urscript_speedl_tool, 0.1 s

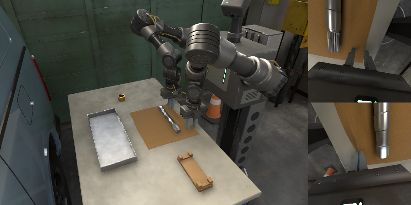R 85 677 990, 1 100 0, -93 0 -38, 2. L 171 669 808, 0 100 0, 93 0 37, 26. Base. Camera 690, -1 55 84, 100 1 0

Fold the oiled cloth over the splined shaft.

speedl(in_tool([0.000, 0.000, 0.000, 0.00, 0.00, 0.00]), a=5) # right
rq_move(254) # right
speedl(in_tool([0.000, -0.002, 0.029, 0.00, 0.00, 0.00]), a=5) # left
rq_move(195) # left
set_base([0.000, 0.000, 0.00])
